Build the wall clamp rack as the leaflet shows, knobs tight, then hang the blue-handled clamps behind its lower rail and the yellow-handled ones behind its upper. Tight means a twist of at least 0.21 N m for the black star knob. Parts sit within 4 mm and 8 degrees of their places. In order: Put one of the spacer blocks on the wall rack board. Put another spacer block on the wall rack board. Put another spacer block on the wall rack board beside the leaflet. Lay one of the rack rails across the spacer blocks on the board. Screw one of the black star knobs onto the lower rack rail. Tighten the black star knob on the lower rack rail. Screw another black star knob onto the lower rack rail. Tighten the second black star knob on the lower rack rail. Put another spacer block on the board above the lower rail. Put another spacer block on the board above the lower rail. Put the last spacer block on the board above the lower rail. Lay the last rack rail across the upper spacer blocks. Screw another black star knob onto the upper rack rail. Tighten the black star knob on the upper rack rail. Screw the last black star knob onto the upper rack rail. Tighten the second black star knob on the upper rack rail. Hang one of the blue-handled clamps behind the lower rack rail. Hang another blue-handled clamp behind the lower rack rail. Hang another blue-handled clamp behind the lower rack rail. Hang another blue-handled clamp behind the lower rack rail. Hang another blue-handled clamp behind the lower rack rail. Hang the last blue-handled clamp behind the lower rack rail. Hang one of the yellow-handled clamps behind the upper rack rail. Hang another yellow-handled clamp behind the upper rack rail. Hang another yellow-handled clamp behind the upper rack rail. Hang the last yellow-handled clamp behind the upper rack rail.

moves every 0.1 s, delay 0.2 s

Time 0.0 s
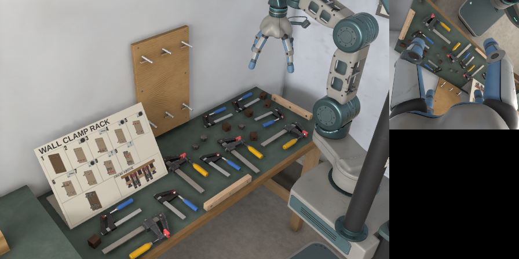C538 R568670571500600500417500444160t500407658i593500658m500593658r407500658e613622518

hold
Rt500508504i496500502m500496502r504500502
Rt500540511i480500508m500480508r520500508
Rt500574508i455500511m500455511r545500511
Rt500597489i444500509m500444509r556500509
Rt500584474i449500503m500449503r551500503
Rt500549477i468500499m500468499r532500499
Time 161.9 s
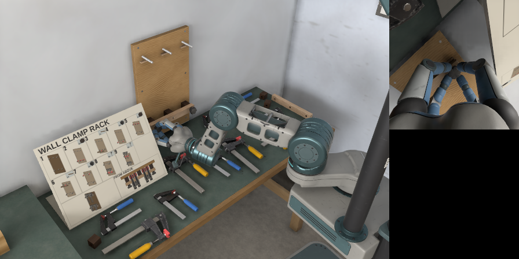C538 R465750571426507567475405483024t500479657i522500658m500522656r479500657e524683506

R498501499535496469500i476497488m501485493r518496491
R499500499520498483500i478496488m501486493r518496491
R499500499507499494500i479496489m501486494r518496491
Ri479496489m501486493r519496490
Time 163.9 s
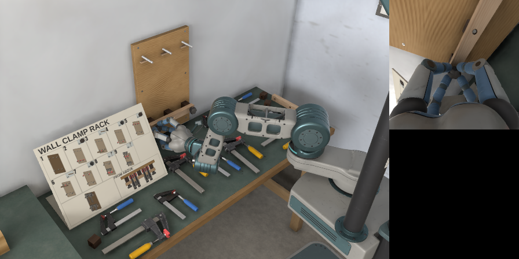C538 R465750571426508567493598481025t500481657i521500657m500525657r478500658e523687507

R500502500538495466500i481497490m501484492r521497489
R499502501535496468500t500510495i481497490m501483492r521497489
R500503501528497474500i481497490m501481491r522497489
R502503501519498482500i481497490m501480490r521497489
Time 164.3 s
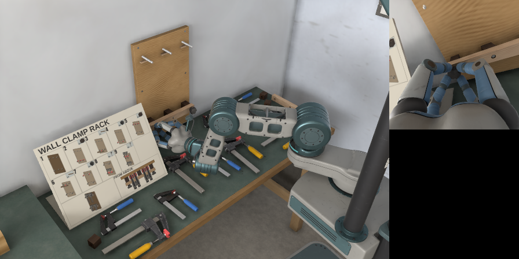C538 R465749571426508567540585535025t500481657i521500657m500525658r478500658e523688507

R501502501509499491500i481497490m501482491r522497488
Ri481497491m501483492r522497489
Ri482497490r521497489
Ri482497491r521497490
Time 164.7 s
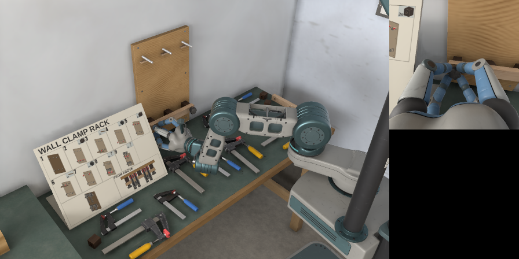C538 R465750571426508567555565552023t500480657i521500657m500523657r478500658e523688507

R501501501499500500500i482497491r521497489
R501501501496500503500i482497491r521497489
R501502501492501506500i482497491r521497489
R500502502490501509500i482497491r521497489
R500502502489501510500i482497491r521497489
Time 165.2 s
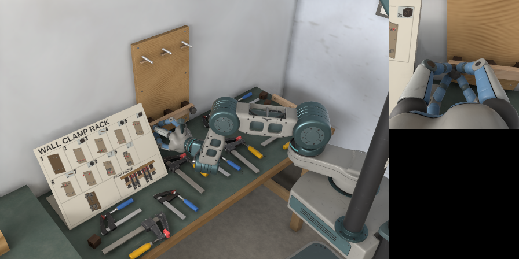C538 R465750571426508567553569550023t500480657i521500657m500523657r478500658e523688507

R500501502488501510500i482497491r521497489
R500501502490501508500i482497491r521497489
R500502501494501504500i482497491r521497489
Ri482497491r521497489
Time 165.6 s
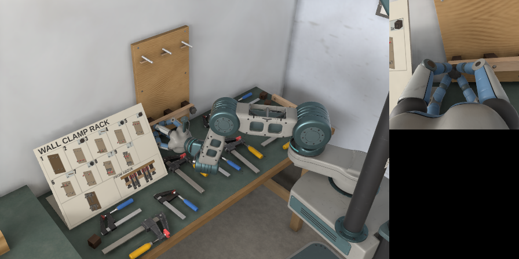C538 R465750571426508567542583537023t500480657i521500657m500523657r478500658e523688507

Ri482497491r521497489
Ri482497491r521497489
R500502502496500503500i482497492r522497489
R500502501489501509500i482497492r522497489
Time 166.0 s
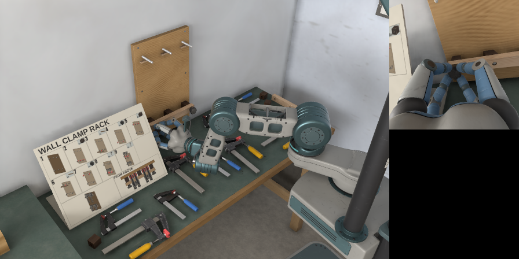C538 R465750571426508567541584535023t500480657i521500657m500523657r478500658e523688507

R500502501480502517500i482497492r522497489
R500502501470503525500i482497491r522497489
R500502501463504531500i482497491r522497489
R500502501460504534500t500509496i482497491r522497488
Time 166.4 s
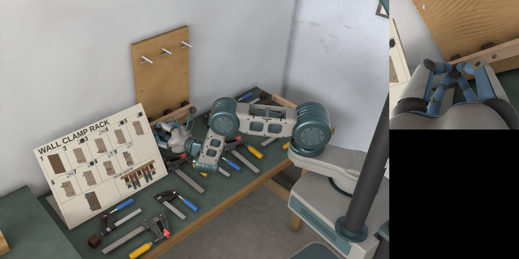C538 R465750571426508567519598510023t500481657i521500657m500523657r478500658e523688508

R500502501460504534500i482497491m499482491r522497488
R500502501460504534500i482497491m499482491r522497489
R500502500460504534500i482497491m499482491r521497489
R499502500460504534500i482497491m499481491r521497489
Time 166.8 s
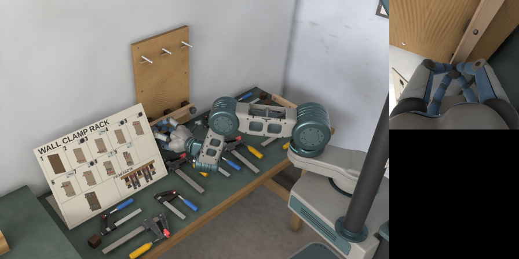C538 R465750571426508566470585457024t500481656i521500657m500523657r479500658e523688508

R499501500460504534500i482498491m499481490r521498489
R499501500460503534500i482498491m499481490r521498489
R499501500460503534500i481498491m499481490r521498490
R499501500460503534500i481498490m499481490r520498490
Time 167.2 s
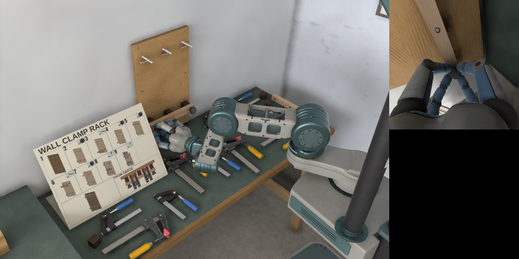C538 R465750572426507567437525427024t500481656i522500658m500523657r480500657e522688508

R499501499460504534500i480498490m499481490r520498490
R499500499460504534500t500508497i480498490m499481490r520498490
R499500499461503534500i480498490m499481490r520498490
R499500500461503534500i480498489m499481490r520498490
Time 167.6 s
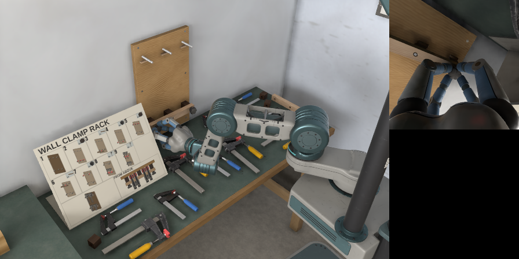C538 R465750571426507567442443442023t500480657i522500658m500523657r480500657e522688507

R499500500461503533500i480498489m499482490r519498490
R499500500462503533500t500509496i479498489m499482491r519498491
R500500500462503534500i479498489m499483491r519498491
R500499500461503534500i479498489r519498491
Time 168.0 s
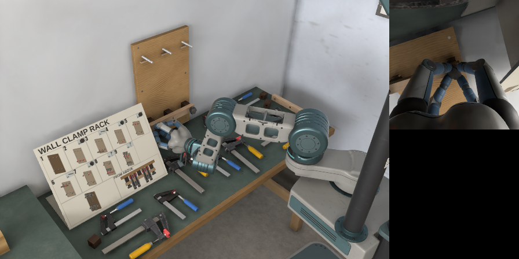C538 R465751571426507567475405482023t500480657i522500658m500522656r480500657e522688506

R499499500461503533500i479498489r519498491
R499499501462503533500i480498489r519498491
R500499500462503534500i480497489m500484493r519497491
R500499501462503534500t500510495i480497489r519497490
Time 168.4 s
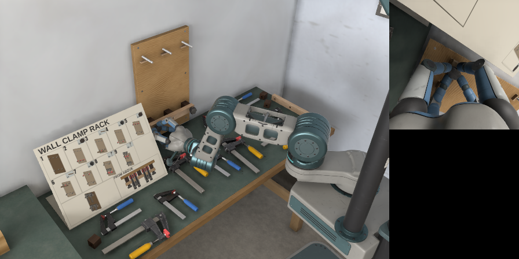C538 R464751571427507568525411537023t500479657i522500658m500522656r479500657e523685506

R500500501462503533500i480497489r520497490
R500500501462503533500i481497490r520497490
R500500501461504533500i481497490r520497490
R500500501461504533500i481497490r520497490
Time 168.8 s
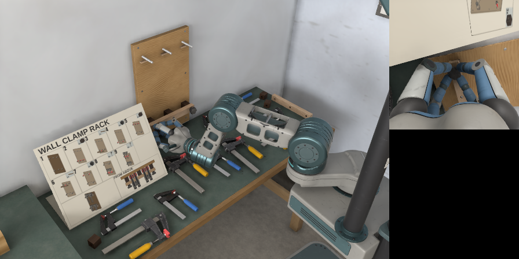C538 R464750571426507567562465571023t500479657i521500657m500522656r479500657e525682506

R500500501462503533500i481497490r520497490
R501501501462503534500i482497491r521497490
R500501501461504533500i482497491m499484493r521497490
R500501501461504533500i482497491m499484493r522497489
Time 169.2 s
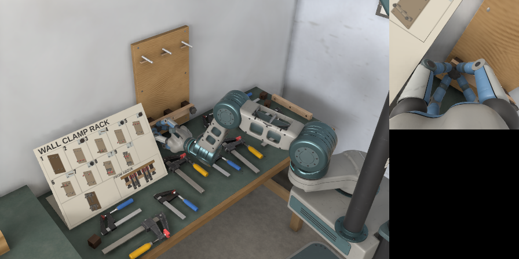C538 R464750571427507567562548562023t500480657i520500657m500522656r478500658e529680506

R500501501464503530500i482497491m499484493r522497489
R500502501472502524500t500510496i482497491r522497489
R500502501481501516500i482497491m499484492r521497489
R500502501491500507500i482497491m499484492r521497489
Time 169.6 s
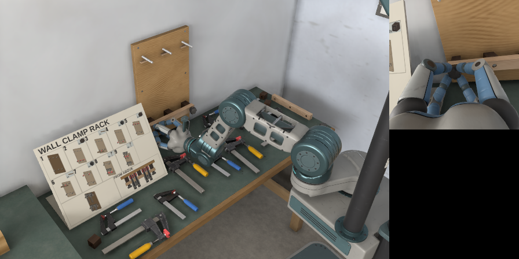C538 R464750571426508567534590527023t500480657i520500657m500522657r478500658e534680506

R500502501497500501500i482497491m499483492r522497489
Ri482497491m499483492r522497489
Ri482497491m499483492r522497488
Ri482497491m499483492r522497488
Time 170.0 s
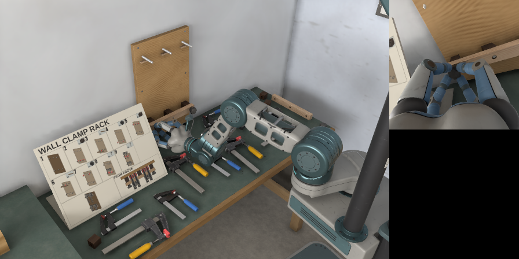C538 R464750571426508567530593522023t500480657i520500657m500522657r478500658e534680506

R501502500i482497491m499483492r522497488
R502502499i483497491m499483492r522497488
Ri483497491m498483492r522497488
Ri483497491m498484491r522497488
Ri483497492m498484492r522497488
Ri483497492m498484492r522497488
Ri483497492m498484492r522497488
Ri483497492m498484492r523497488
Ri483497492m498484492r523497488
Ri483497492m498484492r523497488
R501502499499498499500t500506497i490498495m499490495r514498493
R501503499499494498500t500501499i498500499m500498499r502500499e502489531
R502502499499493498500t500498500i502500500m500502500r498500500e503487542
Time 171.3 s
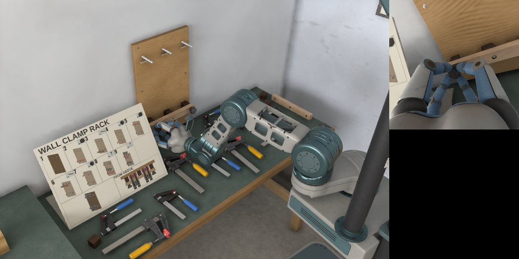C538 R465750571426508567530593522024t500480657i521500657m500522657r478500658e534679508

R502501499t500497500i503500500m500504500r496500500
Rt500497500i504500500m500505500r496500500
Ri503500500r498500499
Rt500498500m500499500
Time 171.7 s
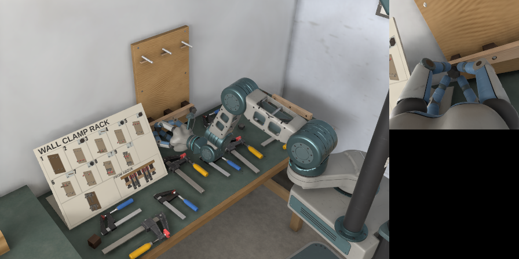C538 R465750571422510562530592523031t500476657i524500657m500526657r474500659e535676517

Rt500498500i501500500m500499500r498500499
Ri501500500r499500499
Rm500501501
R500500500i501500501r501500500
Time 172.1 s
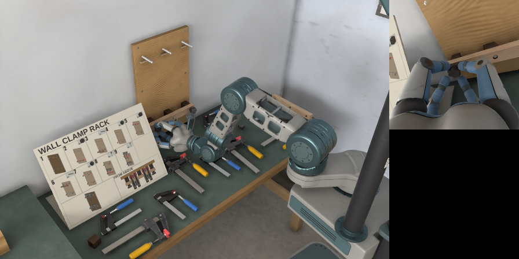C538 R465750571422510562530592523034t500473657i526500657m500526657r472500658e535676518

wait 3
R500500500508499493500
R500500500519497485500
R500500500530496477500
R500500501537496472500
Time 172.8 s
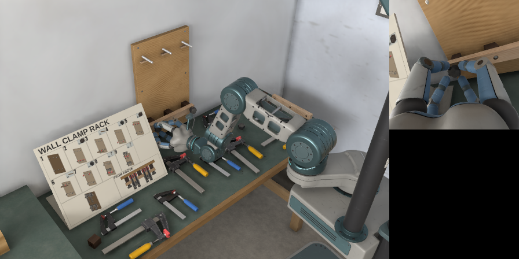C538 R465750571422510562537588531035t500473658i527500658m500527658r473500658e534675518

R500499499541495469500
R500500500542495468500
R500500501542495468500
R500499500542495468500
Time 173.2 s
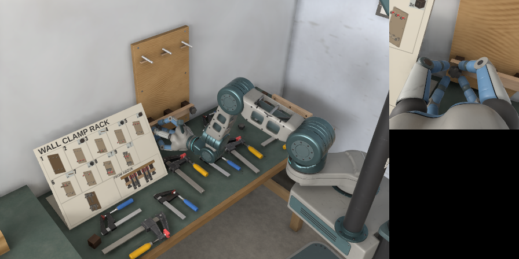C538 R465750571422510561560537571035t500473658i527500658m500527658r473500658e531675516

R500500499542495468500
R500500500542496468500
R500500500542496468500
R500500500542495468500
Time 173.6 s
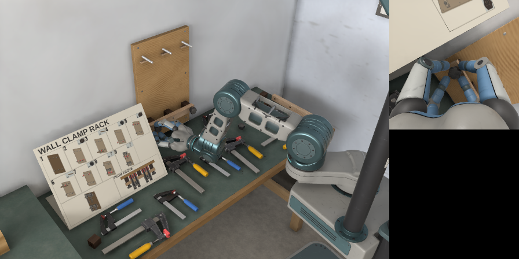C538 R465751571422510561553459574035t500473658i527500658m500527658r473500658e528677513

R500500501542495468500
R500500501542495469500
R500499500542495469500
R501500500542496468500
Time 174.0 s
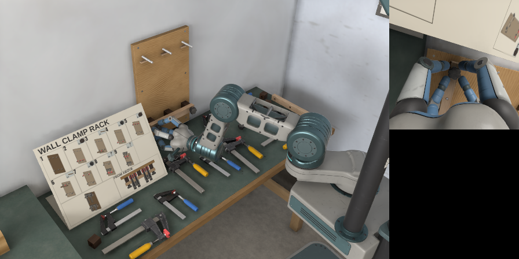C538 R465750571421510561514407533035t500473658i527500658m500527658r473500658e525680512

R500500500542496468500
R499500500542495469500
R500500501542495469500
R500500500542495468500
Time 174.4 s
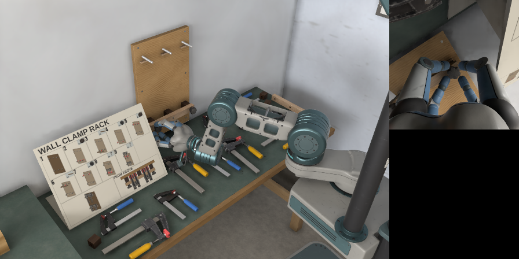C538 R465751571421509561462414465035t500473658i527500658m500527658r473500658e523683511

R500500499542495468500
R500500500542495468500
R500500501542495468500
R500499500542495468500
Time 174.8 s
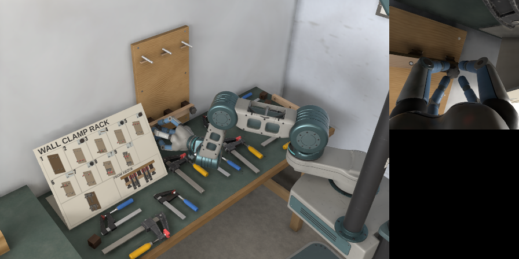C538 R465751571421510561439476425035t500473658i527500658m500527658r473500658e523685511

R500499500542495468500
R499500500542495468500
R500500501542495468500
R500500500542494468500
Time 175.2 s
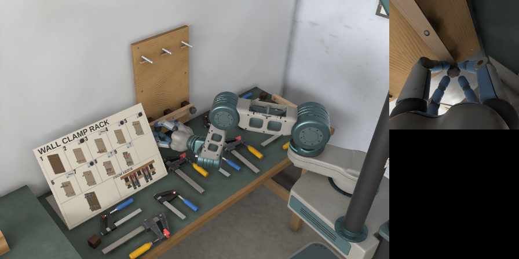C538 R465750571421510561448543426035t500473658i527500658m500527658r473500658e524685511

R500500499542494468500
R500500500543495468500
R500500500543495467500
R500500501542495467500
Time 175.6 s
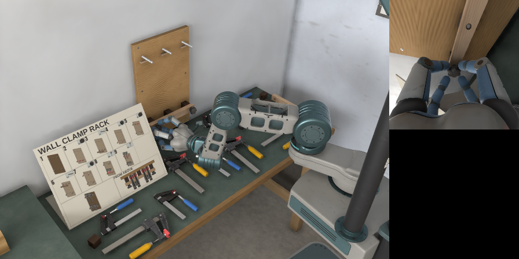C538 R465750571421510561488594469035t500473658i527500658m500527658r473500658e525686511

R500500500542495468500
R500500500541495469500
R500500500534496474500
R500499500524497482500
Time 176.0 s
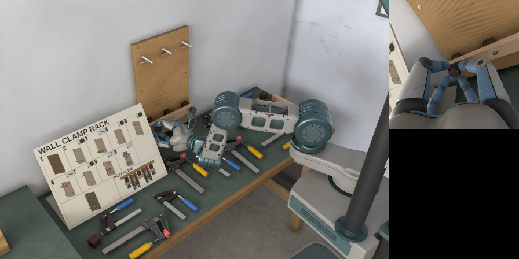C538 R465750571422510562535589530035t500473658i527500658m500527658r473500658e525686511

R500500500513498490500
hold
hold
hold
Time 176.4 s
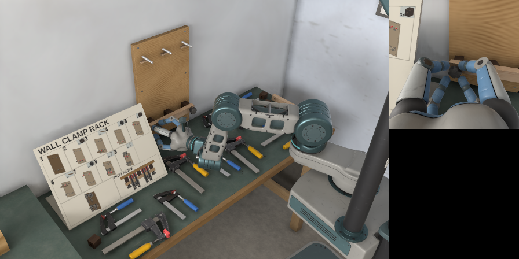C538 R465750571422510562552565555035t500473658i527500658m500527658r473500658e525686511

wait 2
R501500501
hold
R501500501
hold
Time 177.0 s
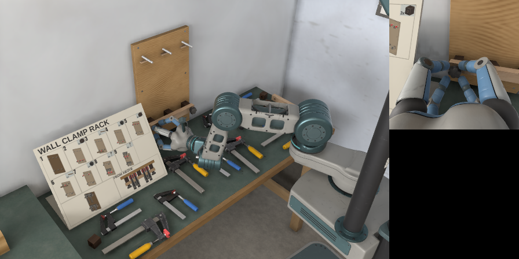C538 R465750571422510562552565555035t500473658i527500658m500527658r473500658e525686511

hold
R500500500501504501500t500505500i494500500m500495500r506500500
R499500500501507502500
R498500499501505501500t500501500i494500500m500494500r506500500
Ri499500499m500494499r501500499
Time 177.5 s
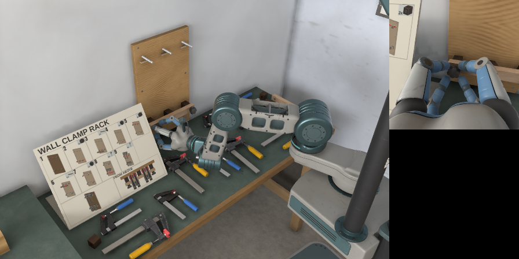C538 R465750571424509564553565554031t500475658i525500658m500525658r475500658e524688509

R499500500500501500500t500505498i493500497m500495498r507500497
Rt500510496i486500494m500490495r514500494
Rt500514494i480500490m500484491r520500490
Rt500513494i480500490m500482491r520500490
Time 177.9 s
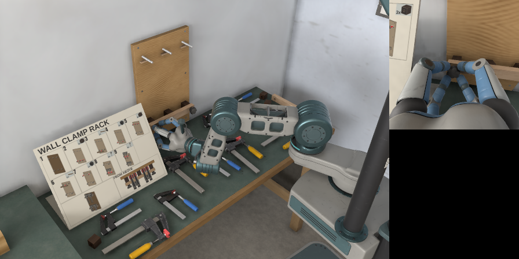C538 R465750571427508567555565552027t500476658i523500658m500522658r477500658e524688508

R500500500
hold
hold
R500500500495500504500
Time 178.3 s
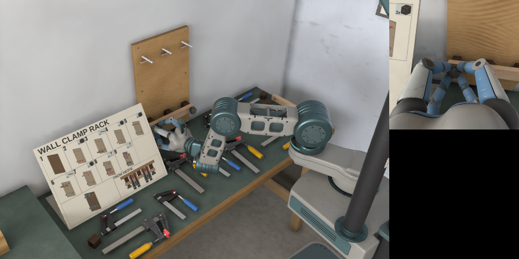C538 R465750571427508567555565552025t500477657i522500658m500521657r478500658e524688508

R499500501487501511500
R499500501478502520500
R499500501468503528500
R499500500462504533500
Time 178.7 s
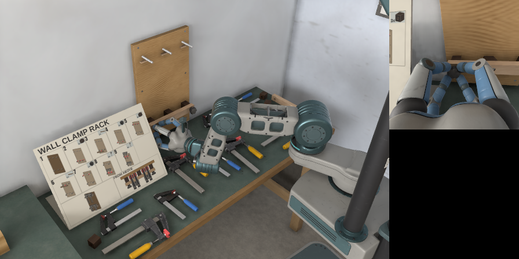C538 R465750571426508567544581538025t500477657i522500658m500521657r478500658e524688508

R500500500460504535500
R500500501460504535500
R500500501459504535500
R500500501459504535500
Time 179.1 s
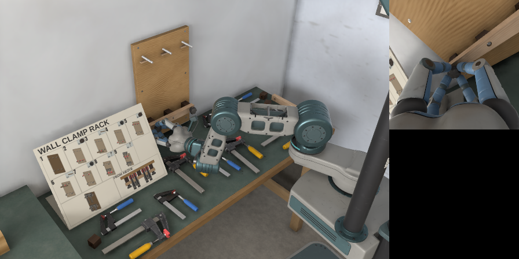C538 R465750571426508566490597477025t500478656i522500658m500522658r478500657e524688508

R500500501460504535500t500510497m500481490r519499491
R500500500460505535500
R500500500459504534500
R500501501459504534500
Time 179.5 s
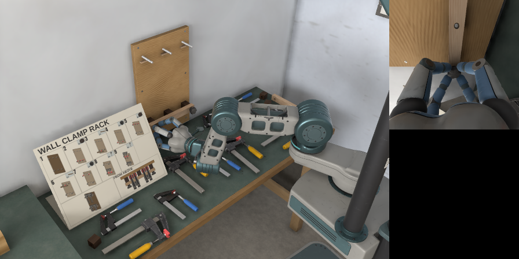C538 R464750571426507567445551433025t500479657i522500658m500522658r479500657e525689508

R500501501459504535500
R500501500460504535500
R500501500460503535500i479500489m500480489r517500492
R500501500459503535500
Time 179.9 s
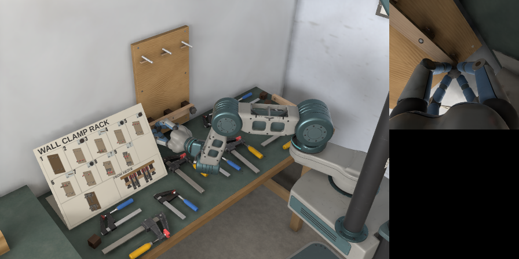C538 R464750571426507567433484428024t500479657i523500658m500522658r480500656e525689508

R500501500459503534500
R500501500460503534500
R500501500460503535500
R500501501460503535500t500510495m501482490r516500493
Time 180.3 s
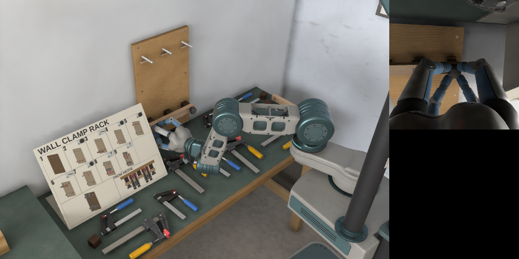C538 R464750571426507567457419461024t500478657i523500658m500521657r480500656e526690508

R499501501460503535500
R499501500459503535500
R500501500459503535500
R500501500460503535500t500511495m501483492
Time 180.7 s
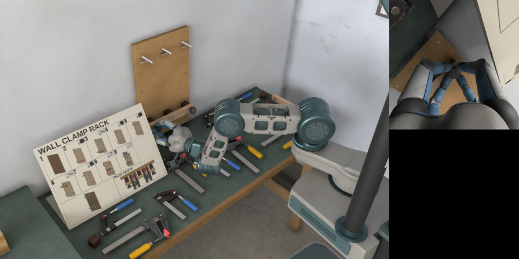C538 R464750572426506567507402517024t500478657i522500658m500521656r480500656e527690508

R500501500460503535500
R499500500460503535500
R499500500460503535500
R499500500460503535500
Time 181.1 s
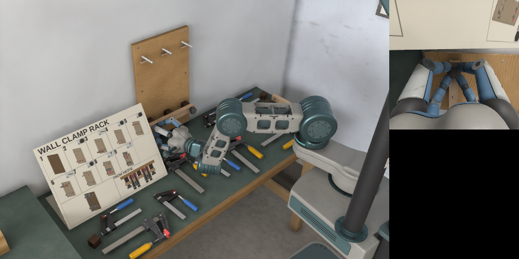C538 R464750572427507568553443563024t500478657i522500657m500520656r479500657e529690509

R499500500460503535500i481499490m501484492
R502500507460505535500
R507500531461510536500
R511505540462512535500i482499492m501484493
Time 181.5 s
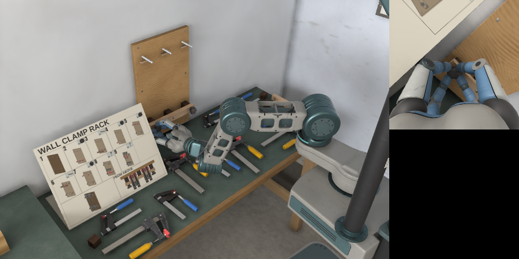C538 R464750572427508568568518571024t500478657i521500657m500520656r478500657e532689510

R531534530460511528500t500513494i483500492r519500490
R532552492461504521500
R498501501502499498500i479500490m500494497r518500491 B500500500
R499502503501500499500i467500486
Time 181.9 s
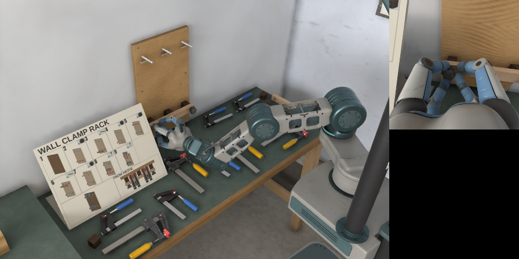C538 R467752575430509571553573544020t500468660i534500661m500507650r480500657e563706516

Ri472500488
R503504504i474500487
R502506504t500516493m500493496r522500489
hold
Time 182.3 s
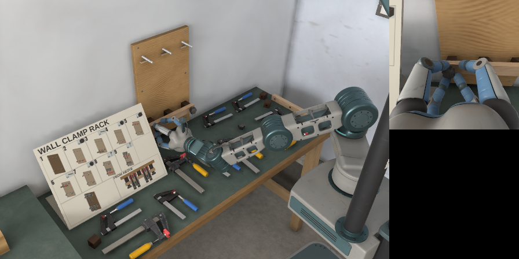C538 R466751574429507570553571546019t500473659i528500660m500511652r475500658e567711516

R502506503t500510496i483500493m500496498r515500494
R502506501t500502500i496500499m500499500r504500499
R502505500498500498500t500498500i502500500m500502500r498500500
R502504496501496495500t500497500i504500500m500504500r496500500
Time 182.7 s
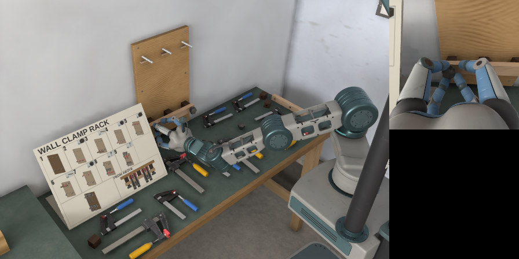C538 R466751574429507570553571546020t500472659i528500660m500511652r475500658e567711516

R501502493505492492500t500496499i506500499m500509501r494500500
R499501494509491489500t500499498i503500498m500513503r496500499
R498500497510493490500t500501498i500500498m500515505
R499499499506496494500t500503499i497500498m500510504r500500499
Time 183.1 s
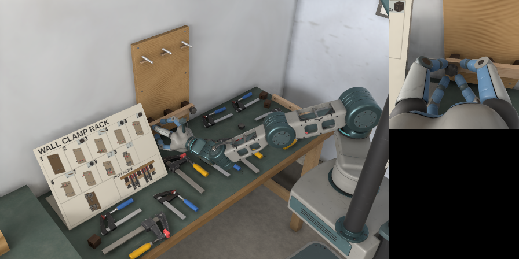C538 R466752572424511565556562555033t500467659i533500659m500519653r470500658e570707517

hold
R500499501m500502501
hold
Ri499500500m500501500
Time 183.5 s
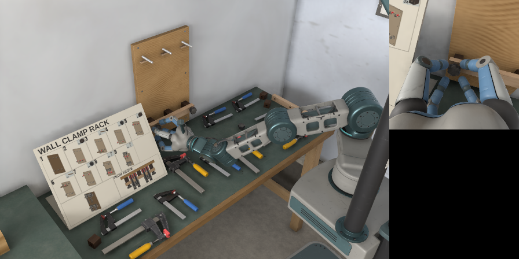C538 R465751572423511562557556560039t500470657i531500658m500528657r470500657e571705518

R501500500
R500500500t500501499i498500499m500499499r502500499
R499497499502500499500t500504499i493500498m500493498r507500498
R498496499503500498500t500501500i498500500m500499500r501500500
R499497499t500504499i494500498m500495498r505500498
